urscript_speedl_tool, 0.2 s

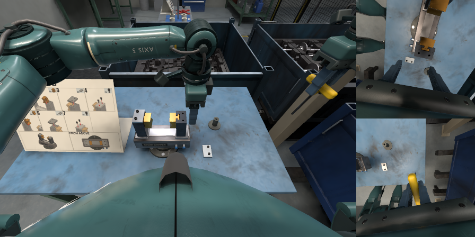R 354 236 291, 0 100 0, 98 0 18, 16. L 42 331 301, 0 100 0, 0 0 100, 68. Base. Head -1 51. Camera 567, 0 77 63, 100 0 0

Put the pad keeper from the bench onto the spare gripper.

speedl(in_tool([0.000, 0.000, 0.000, 0.00, 0.00, 0.00]), a=5) # right
rq_move(255) # right
speedl(in_tool([-0.232, -0.055, 0.022, 0.00, 0.00, 0.00]), a=5) # left
rq_move(98) # left
set_base([0.000, 0.000, 0.00])
set_head([0.00, 0.00])
